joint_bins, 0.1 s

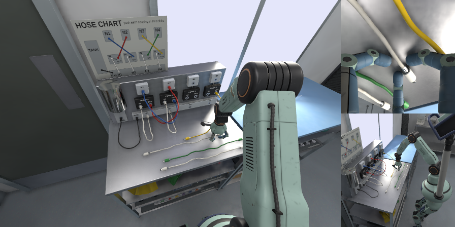R joints 22 39 105 -6 29 44, 439 -215 -1, -1 -10 -99, 49 -87 8, 27, tips 0 -21 131, 19 11 132, -19 11 132. Torso joints 291. Base. Head -15 45. Camera 49 189 696, 68 -18 -71, -26 -97 0

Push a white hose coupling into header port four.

128 128 128 128 128 128 51 128 128 128 128 128 128 128 128 128 128 128 128 128 128 128
